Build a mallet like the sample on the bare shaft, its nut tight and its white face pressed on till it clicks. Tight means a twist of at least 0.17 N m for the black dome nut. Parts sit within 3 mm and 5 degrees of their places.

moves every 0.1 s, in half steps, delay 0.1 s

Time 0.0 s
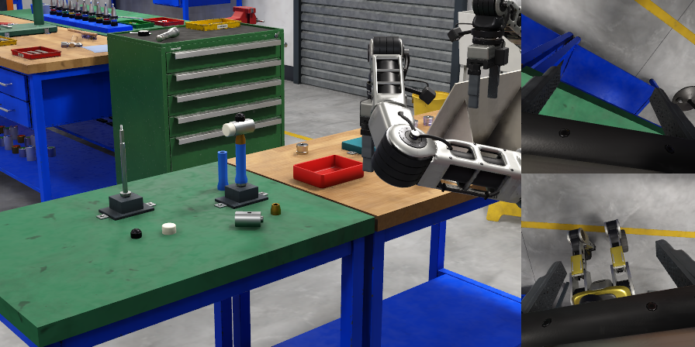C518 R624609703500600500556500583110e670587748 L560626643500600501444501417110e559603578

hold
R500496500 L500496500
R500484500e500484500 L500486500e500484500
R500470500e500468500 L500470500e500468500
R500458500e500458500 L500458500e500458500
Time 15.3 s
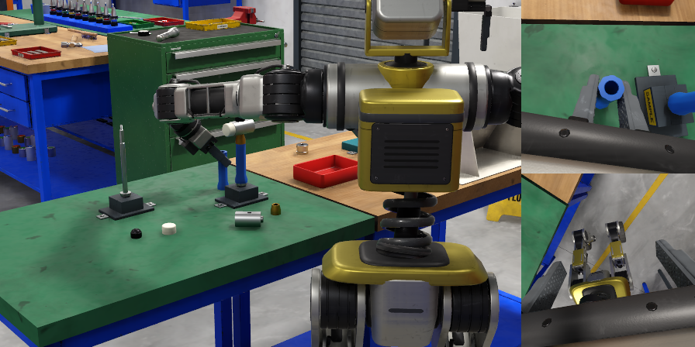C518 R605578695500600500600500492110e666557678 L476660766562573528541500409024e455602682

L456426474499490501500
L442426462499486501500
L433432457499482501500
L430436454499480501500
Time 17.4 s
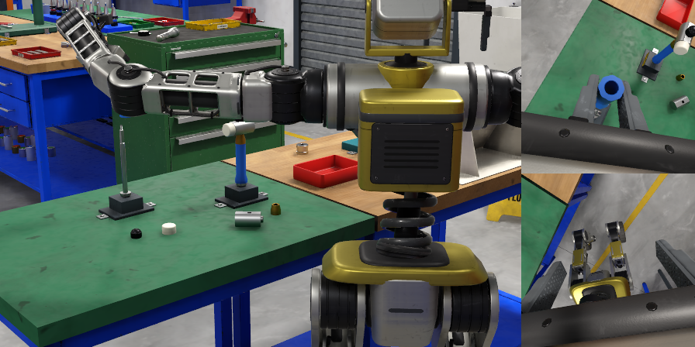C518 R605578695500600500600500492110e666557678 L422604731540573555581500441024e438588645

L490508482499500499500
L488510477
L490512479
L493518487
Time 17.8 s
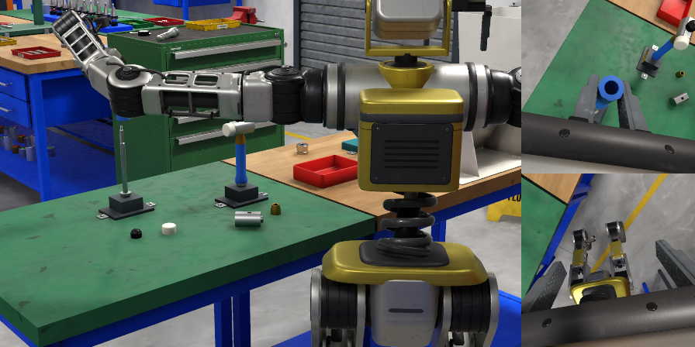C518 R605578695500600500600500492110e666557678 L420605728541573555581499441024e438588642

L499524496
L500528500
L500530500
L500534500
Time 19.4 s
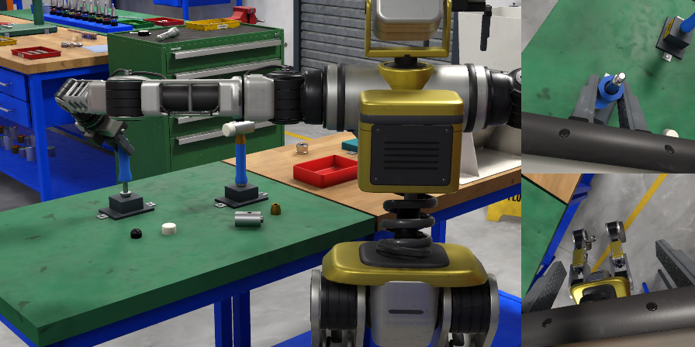C518 R605578695500600500600500492110e666557678 L419643726541573555581500441024e438590638

L501528499
L501512499
L500502500
L500502500
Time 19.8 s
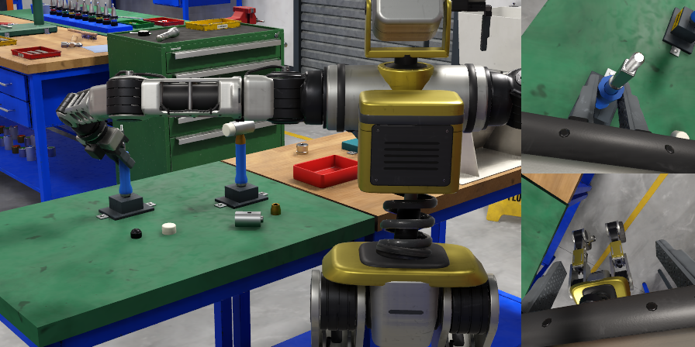C518 R605578695500600500600500492110e666557678 L419649726540573555581500441024e438591639

hold
L500502500500500500515
hold
hold
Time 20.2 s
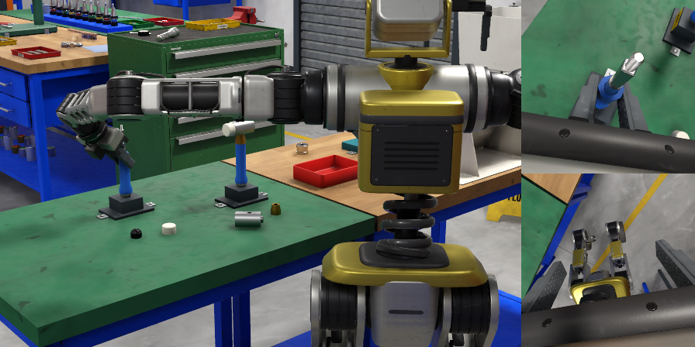C518 R605578695500600500600500492110e666557678 L419649726540573555581500441037e438591639

hold
L499498499500500500508
L489490483
L477480463
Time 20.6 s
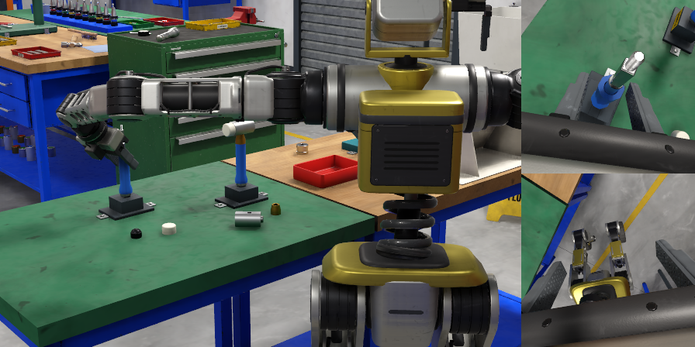C518 R605578695500600500600500492110e666557678 L419649726540573555581500441047e438591639

L478476437499502501500
Re501500501 L491480418e504498428
L513490412497506503500
L539502423496508504500
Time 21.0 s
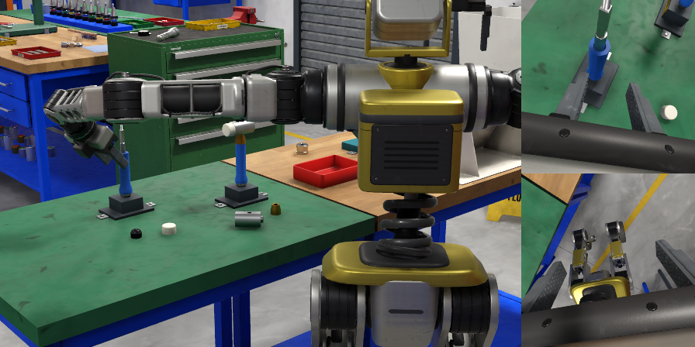C518 R605578695500600500600500492110e666557678 L416645711540574554580500440047e438590629

L566510453496508504500
L586514484494508503500
L602516508494508503500
L612518517496508504500e503492491
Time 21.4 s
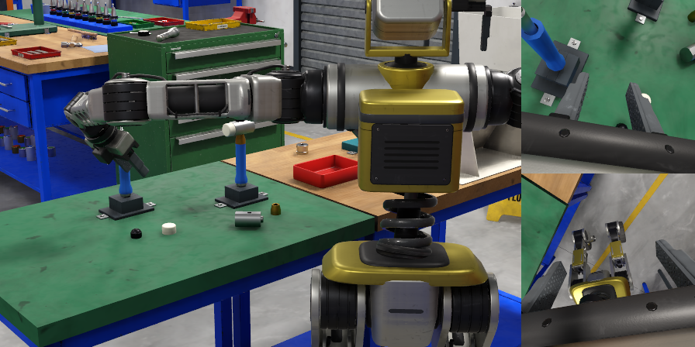C518 R605578695500600500600500492110e666557678 L429647703541577549577501436047e441587615

L618520520496508504500e500494500
L619520522496508504500e496492516
L619520522496508504500e493490527
L618520520496508504500e490494538
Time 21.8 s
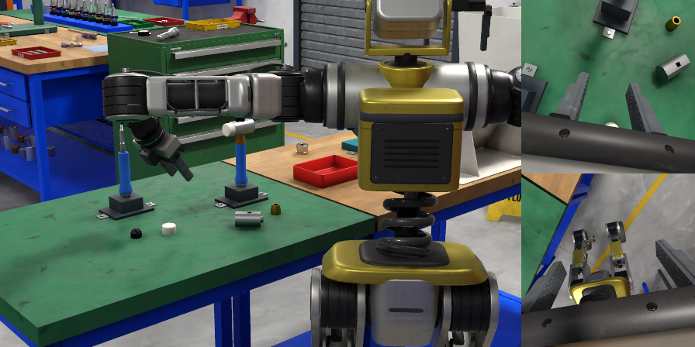C518 R605578695500600500600500492110e666557678 L457652708540580544572501431047e441585615

L616520522494508503500e489500554
L616520522494508503500e488506561
L618520520496510504500
L613516519496508504500
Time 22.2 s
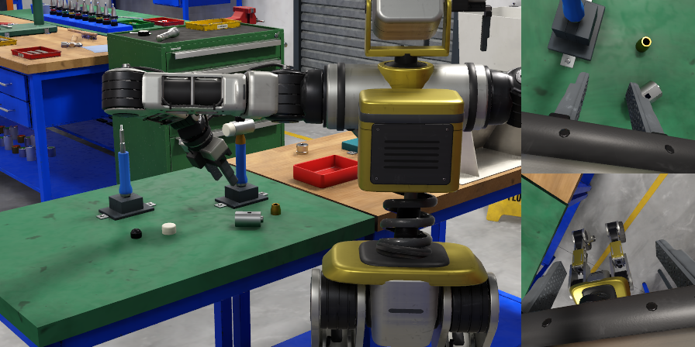C518 R605578695500600500600500492110e666557678 L483656713541583538568501426047e438585626

L601516517497506503500
L585514516497506503500
L564512512
L543508508499502501500
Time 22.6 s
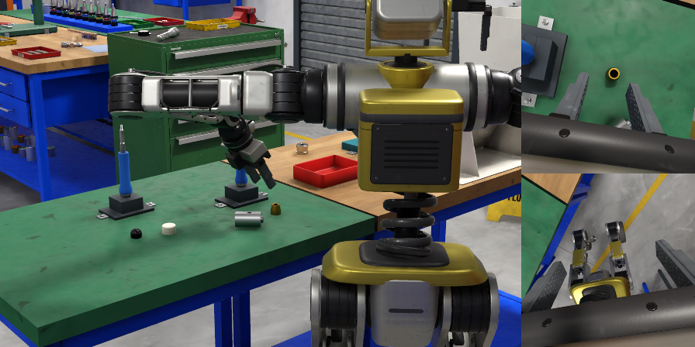C518 R605578695500600500600500492110e666557678 L504659716540585534563500423047e438590643

L521502504
hold
hold
hold
hold
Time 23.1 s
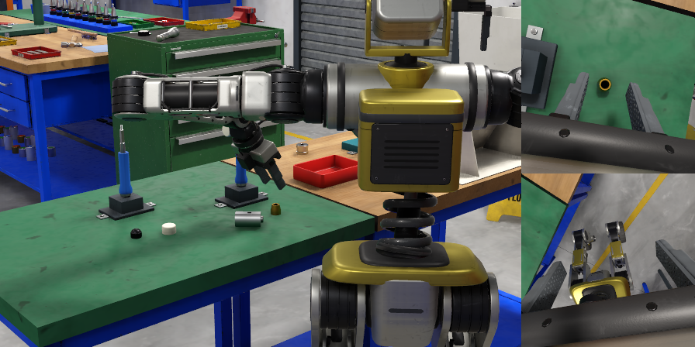C518 R605578695500600500600500492110e666557678 L508660717540585533563500422047e439592648

L500520500
L503538500
L504550501
L504552501
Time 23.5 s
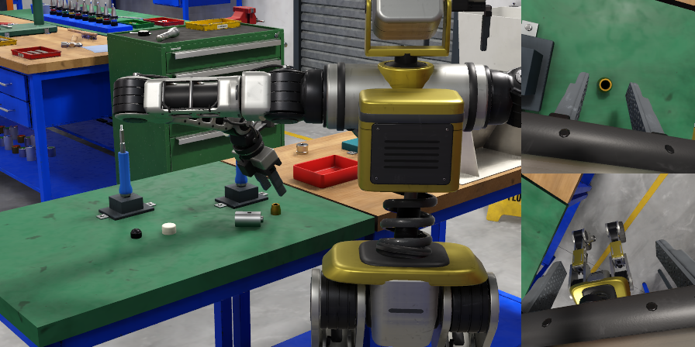C518 R605578695500600500600500492110e666557678 L508665717540585533563500422047e439593650

L504544501
L504536504
L504528504
L504522501
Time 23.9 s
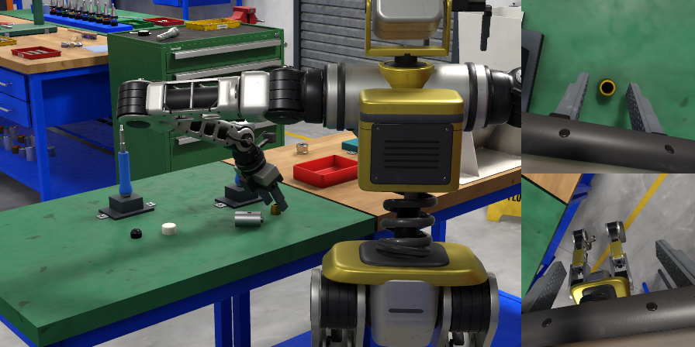C518 R605578695500600500600500492110e666557678 L509675718540585533563500422047e440597654

L501510501
L500504500
hold
L500500500500500500460
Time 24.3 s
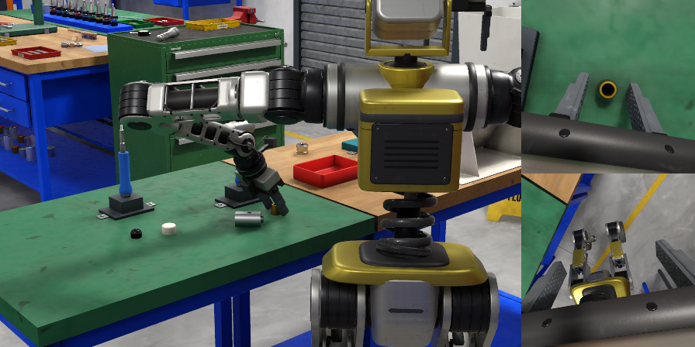C518 R605578695500600500600500492110e666557678 L509677718540585533563500422047e441598655

L500500500500502500460
L500500500500500500471
hold
hold
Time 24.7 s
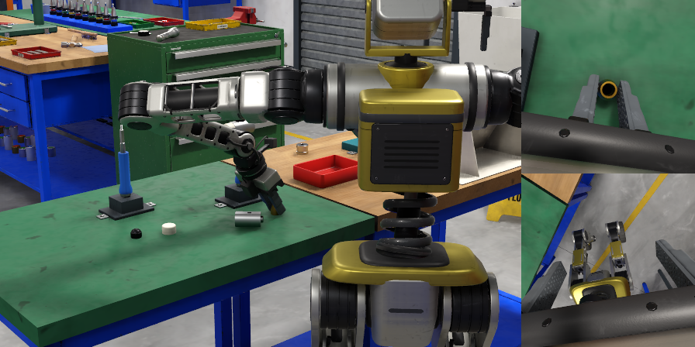C518 R605578695500600500600500492110e666557678 L509677718540585533563500422023e441598655

hold
L496476499
L487454499
L465442493500498500500
L439442488499496499500
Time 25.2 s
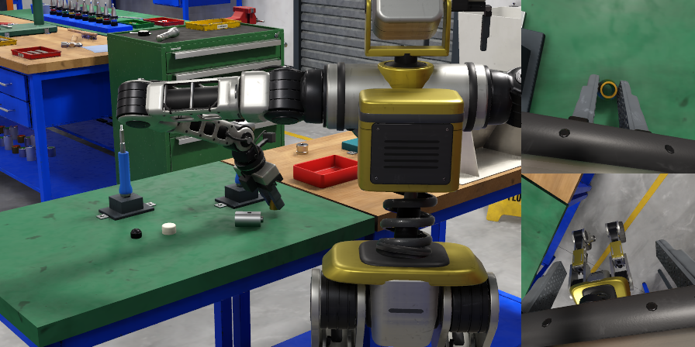C518 R605578695500600500600500492110e666557678 L509674718540585533563500422023e440596653

L422444485499494499500
L414448482500492500500
L409450484500492500500e498472419
L409450487500494500500e504482428
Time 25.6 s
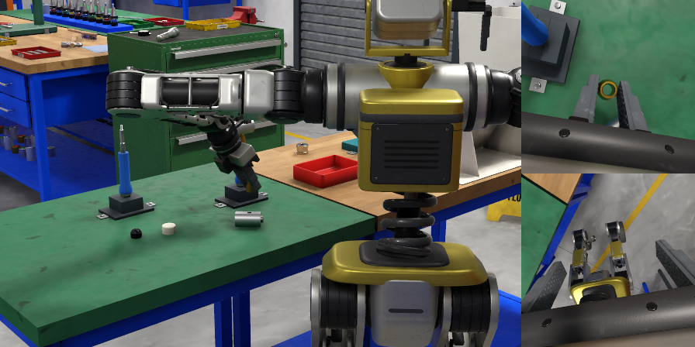C518 R605578695500600500600500492110e666557678 L492660715539585535567500425023e438587637

L411450488500494500500e507488439
L409450492499492501500
L409448501500492500500
L410448509500492500500
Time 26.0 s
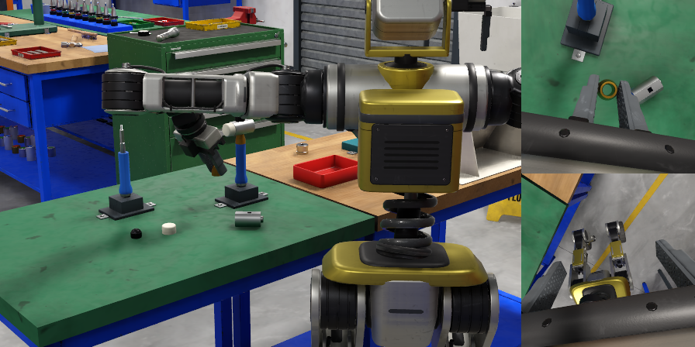C518 R605578695500600500600500492110e666557678 L472649712537585537571500429023e439584623

L410448518500492500500
L411450525499492501500
L414450533500492500500
L417450539500492500500
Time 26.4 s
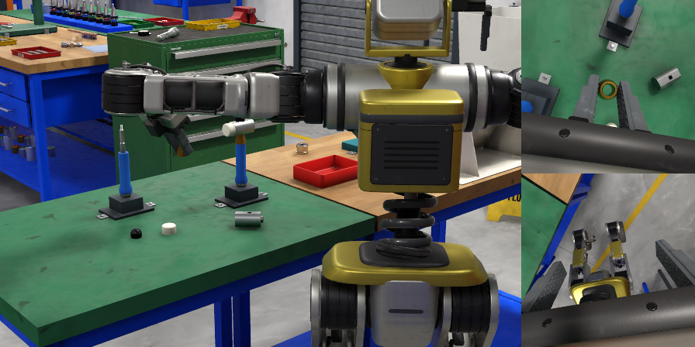C518 R605578695500600500600500492110e666557678 L453637715535585539575500433023e439584622

L417450542500492500500
L417452542501492501500
L423454539501492501500
L431460536499494501500
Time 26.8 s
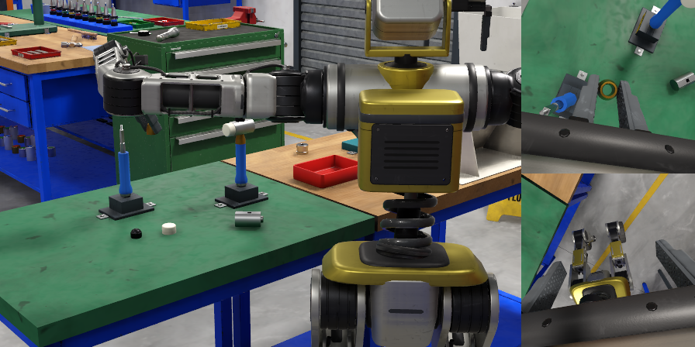C518 R605578695500600500600500492110e666557678 L437627723533585540578499437023e438586633

L448470527499494501500
L465480519
L482488510
hold
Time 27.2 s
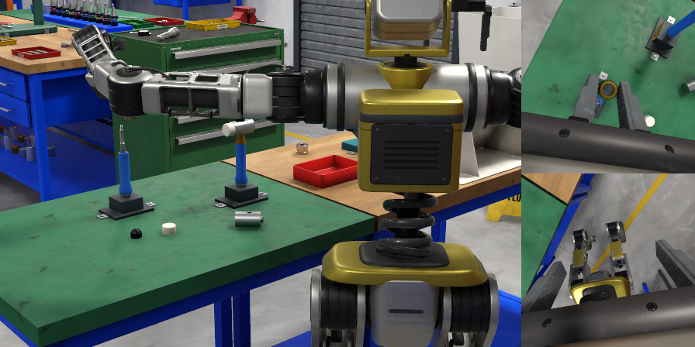C518 R605578695500600500600500492110e666557678 L423619729532585542581499441023e438588644

hold
hold
L493506490
L487510482
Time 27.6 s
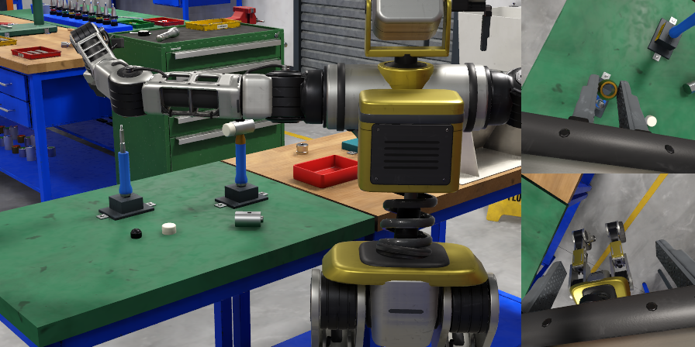C518 R605578695500600500600500492110e666557678 L422619730531585542581500441023e438588645

L483510478501500501500
L486510480
L491516489
L497524497
